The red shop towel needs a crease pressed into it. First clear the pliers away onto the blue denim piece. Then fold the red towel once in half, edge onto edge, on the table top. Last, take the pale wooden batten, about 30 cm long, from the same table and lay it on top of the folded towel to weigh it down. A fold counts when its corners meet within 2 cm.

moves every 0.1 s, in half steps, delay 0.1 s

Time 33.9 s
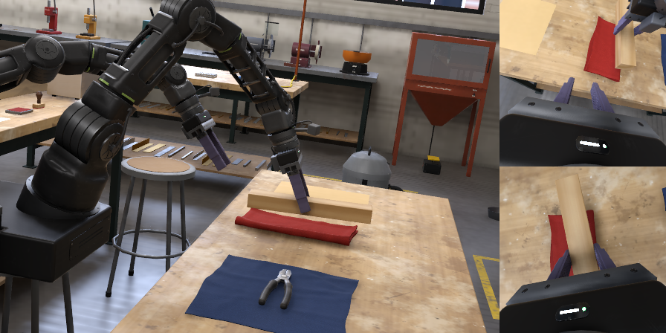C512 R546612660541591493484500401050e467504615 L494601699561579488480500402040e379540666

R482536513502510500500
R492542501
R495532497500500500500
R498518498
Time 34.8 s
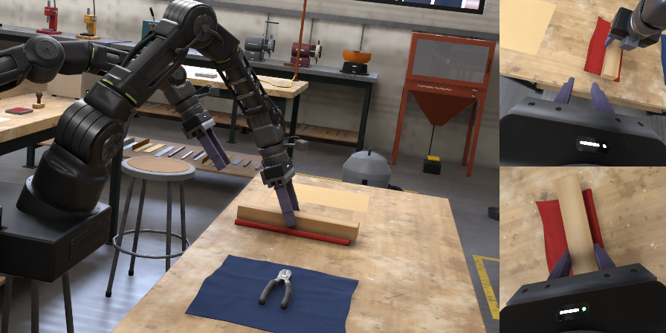C512 R542623664540591489474500403050e468508623 L494601700561578488480500402040e379540666

hold
hold
hold
hold
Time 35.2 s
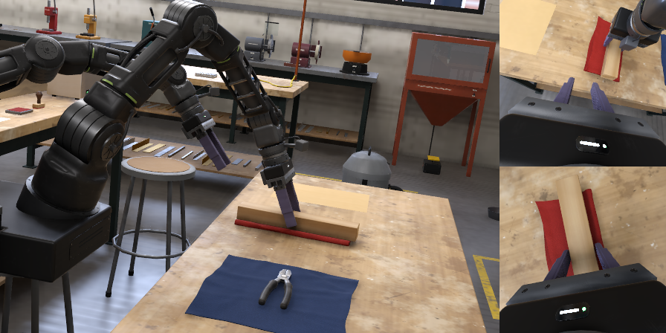C512 R542623664540591489474500404067e468508623 L494601699561578488480500402040e379540666

hold
hold
R498494498
R498484498
R498468498
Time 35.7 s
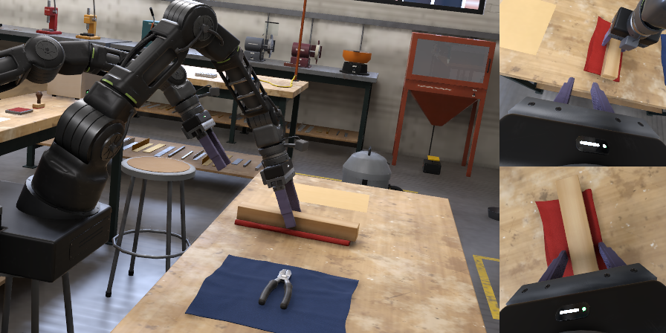C512 R542622664540591489474500404072e468508623 L494601700561579488480500402040e379540666

R498446498
R497430494
R500420482
R502418469
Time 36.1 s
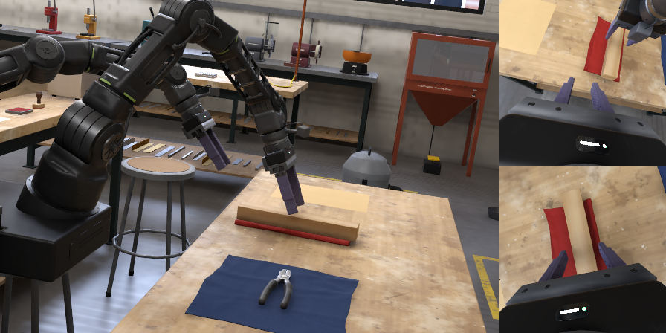C512 R542612663540591489474500403072e466504618 L494601700561579488480500402040e379540666

R503420459
R504426459
R504444467
R501464480
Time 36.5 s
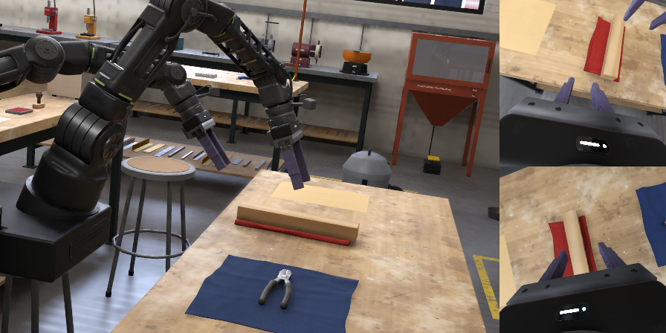C512 R543595656540591490474500403072e463498606 L494601699561579488480500402040e379540666

R499482490
hold
hold
hold
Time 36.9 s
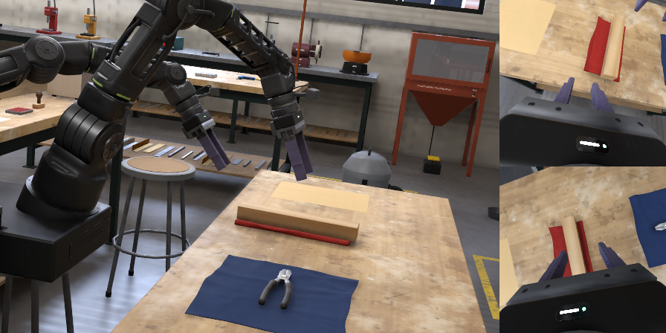C512 R543590653540591489474500403072e462497603 L494601700561579488480500402040e379540666

hold
hold
hold
hold
